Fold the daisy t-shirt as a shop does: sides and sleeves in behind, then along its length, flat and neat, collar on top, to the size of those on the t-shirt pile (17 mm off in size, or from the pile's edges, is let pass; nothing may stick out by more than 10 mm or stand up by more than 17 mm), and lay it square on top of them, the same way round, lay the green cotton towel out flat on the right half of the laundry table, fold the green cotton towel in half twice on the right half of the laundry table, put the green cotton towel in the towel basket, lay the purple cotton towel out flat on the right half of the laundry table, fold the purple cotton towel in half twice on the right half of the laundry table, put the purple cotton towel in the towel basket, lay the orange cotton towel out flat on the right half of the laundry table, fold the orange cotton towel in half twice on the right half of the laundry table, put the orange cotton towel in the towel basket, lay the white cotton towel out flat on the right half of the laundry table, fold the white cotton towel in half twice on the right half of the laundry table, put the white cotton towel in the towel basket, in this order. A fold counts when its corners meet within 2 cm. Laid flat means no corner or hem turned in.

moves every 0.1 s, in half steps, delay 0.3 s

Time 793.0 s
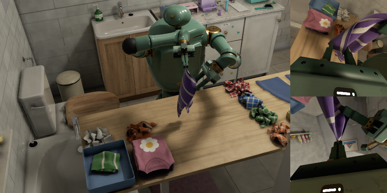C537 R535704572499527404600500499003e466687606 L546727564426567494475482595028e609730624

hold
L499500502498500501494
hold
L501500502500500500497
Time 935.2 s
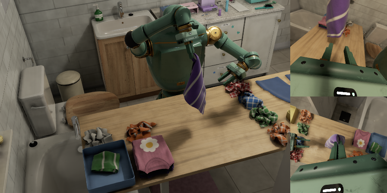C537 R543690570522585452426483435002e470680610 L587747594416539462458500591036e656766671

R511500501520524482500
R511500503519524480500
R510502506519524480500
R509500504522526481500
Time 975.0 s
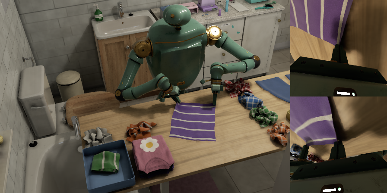C537 R531803625549587510417542538002e441787633 L586804614492591459516542589002e655764668

L501500502501500498500
hold
hold
hold
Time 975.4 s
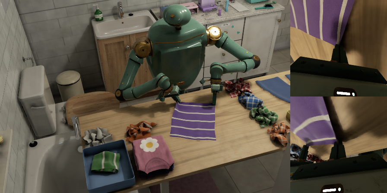C537 R531804626548587510418541538002e441787634 L586804616492591459516542589002e655764668

R496498501501500502524 L501500502502500499522
R492496502503500503500 L501498504
R488494501504498505500 L502492506506500498500
R484492502504498507500 L500488506508500498500
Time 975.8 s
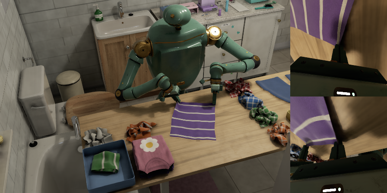C537 R531804626548587510417541538007e441787634 L586804616493591459516542590002e655764668

R481488505503496512500 L499484504512500499500
R479484506505492517500 L500482506516500498500
R480480503505490519500 L501478504518500497500
R483476499503490520500 L500474500516500498500
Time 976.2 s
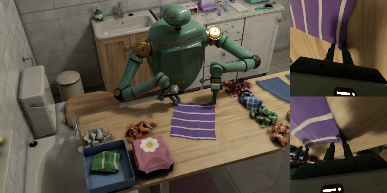C537 R528803627544589513415536539026e440785631 L586803617493593463516537591024e655763666

R489466491498486521500 L499466488514500498500
R495458483491484521500 L496460478512500497500
R499456473489484520500 L493458469512500497500
R500456469490488515500 L492460463510500499500
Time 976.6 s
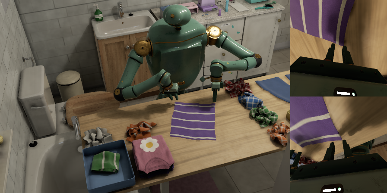C537 R525798627530594518408523533026e441777621 L586798617495597475517526595024e654757660

R501462475493490510500 L493466469506500500500
R501472483496494507500 L495476481e486488481
R502484491e506472486 L495488491
L499496496500500500500
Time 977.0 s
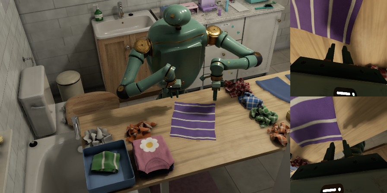C537 R524789621516598513403513522026e448763607 L585789610497598483517518597024e651749651

hold
hold
hold
R499500496498490501524e499492496 L499498496502500499526
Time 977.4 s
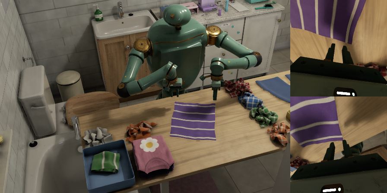C537 R525786619513598512403511520026e450757603 L584787608497599483517517597024e649747649

R499500490496480501500e498484492 L499498488
R499498482496472499500 L497500482502500499500
R497496476494466500500 L496502478504500499500
R495498476494462500500 L494500479
R495498476494462500500 L494498479504500499500
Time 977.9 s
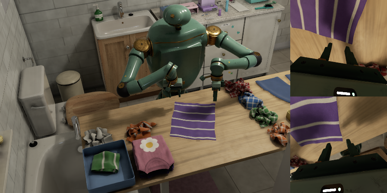C537 R524786618512599512401511513050e450755602 L584787607497599484517516597050e649747648

R496500478492462500500 L496500478
R496500478492462500500e506508500 L496502478504502499500
R494498479492462502500e507510502 L498502478
R494498479494462502500 L498500478504500499500
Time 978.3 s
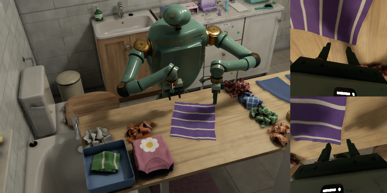C537 R524786613510599511402511486050e450755602 L583787602498599487517513598050e646747645

R496498478494462500500 L496500478
R496500478494464500500e499494496 L494502479502500499500
R498500478494464500500e501492496 L494502479504500499500
R500502477494462502500e501492496 L494502477504500499500
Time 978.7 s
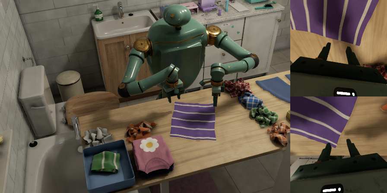C537 R523786608506599508410509458050e452756602 L582788597498599490518510598050e642746642

R500504477494462502500e503496497 L492506477504500499500
R500510477496462501500e502504501 L492510477504500501500
R500514477496462501500e501504502 L492512477504500501500
R499514475496462501500e502506501 L494512477502500499500
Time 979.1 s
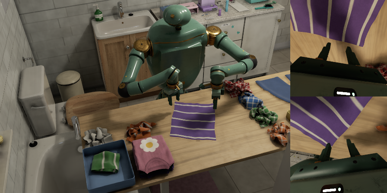C537 R522786603504600505425507434050e452755602 L581788592499600493518507598050e638746639

R498516478496462501500 L494512479502500499500
R498520480496464501500 L494512477504500499500
R500524479496464501500e504516505 L494514479504500499500
R500524479496464501500 L493516481504500499500
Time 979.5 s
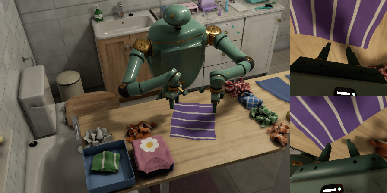C537 R522789598502600504447504415050e452756602 L579791587499600496518504598050e634747636

R501520483496470501500 L494514485
R501514487498480501500 L497510488
R500506494498490501500 L498504494500500500500
R500500500
